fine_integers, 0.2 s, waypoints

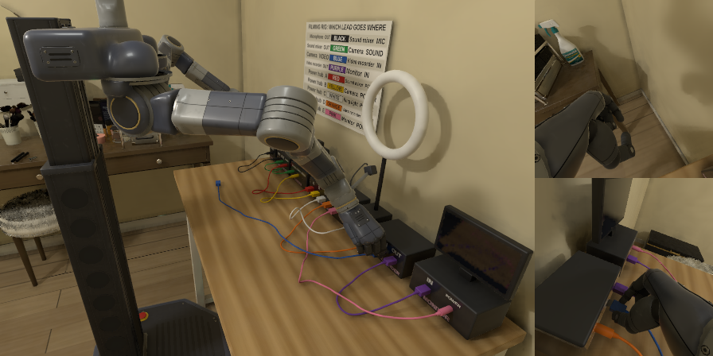R 593 -341 47, 37 3 -93, 7 -100 0, 5, tips 18 31 125, 16 59 125, 6 45 62, -10 43 56, -22 42 51. L 458 543 102, 32 3 -95, 9 -100 0, 9, tips 17 -30 107, 17 -65 108, 7 -43 74, -10 -40 66, -21 -39 60. Base. Camera 130 -900 567, 27 86 -43, 96 -29 0
59325,-34065,4671,-30685,-1056,-5918,543,1783,3133,12507,1584,5862,12531,646,4490,6206,-1042,4287,5578,-2196,4211,5103,45752,54258,10202,-30789,-1376,-5104,921,1737,-2977,10667,1746,-6465,10812,662,-4332,7365,-1000,-4035,6612,-2101,-3884,5988,0,0,0

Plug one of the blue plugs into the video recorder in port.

59222,-34052,4613,-30680,-1062,-5921,0,1931,5183,11806,1984,3862,11681,642,4495,6204,-1017,4236,5580,-2123,4125,5096,45731,54262,10225,-30791,-1379,-5115,953,1761,-2941,10576,1735,-6442,10810,661,-4334,7378,-1002,-4040,6611,-2079,-3877,5992,-8,0,-1
